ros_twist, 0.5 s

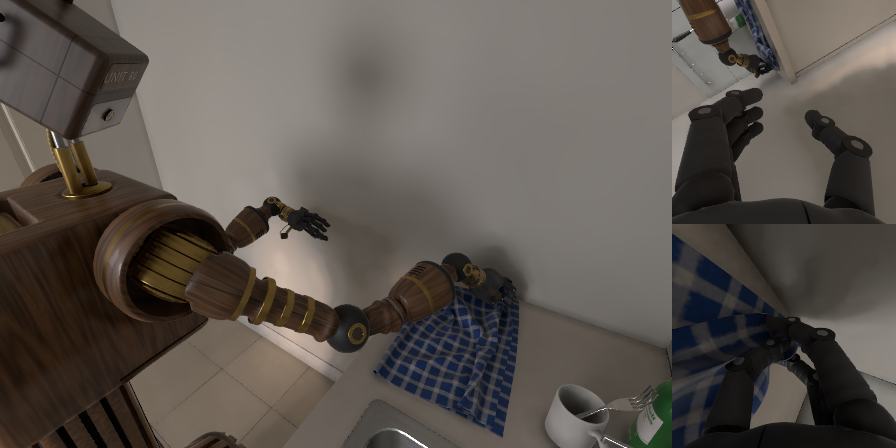R 749 -685 948, 64 -50 -59, 47 -36 81, 0, tips 0 -1 143, 23 -9 142, 0 13 151, -23 -9 141. L 665 -77 1007, 13 -95 -28, 48 30 -82, 49, tips 0 34 145, 23 -33 147, 0 -32 147, -23 -33 147. Camera -137 -731 1569, 72 53 -45, 59 -81 -2

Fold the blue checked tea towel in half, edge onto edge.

right_twist: {linear: {x: 0.004, y: -0.006, z: -0.008}, angular: {x: 0.00, y: 0.00, z: 0.00}}
right_gripper: {position: 0.000}
right_thumb: {thumb_x: 0.000, thumb_y: 0.000, thumb_z: 0.000}
right_index: {index_x: 0.000, index_y: 0.000, index_z: 0.000}
right_middle: {middle_x: 0.000, middle_y: 0.000, middle_z: 0.000}
right_ring: {ring_x: 0.000, ring_y: 0.000, ring_z: 0.000}
left_twist: {linear: {x: 0.000, y: 0.000, z: 0.000}, angular: {x: 0.00, y: 0.00, z: 0.00}}
left_gripper: {position: 0.049}
left_thumb: {thumb_x: 0.000, thumb_y: 0.000, thumb_z: 0.000}
left_index: {index_x: 0.000, index_y: 0.000, index_z: 0.000}
left_middle: {middle_x: 0.000, middle_y: 0.000, middle_z: 0.000}
left_ring: {ring_x: 0.000, ring_y: 0.000, ring_z: 0.000}
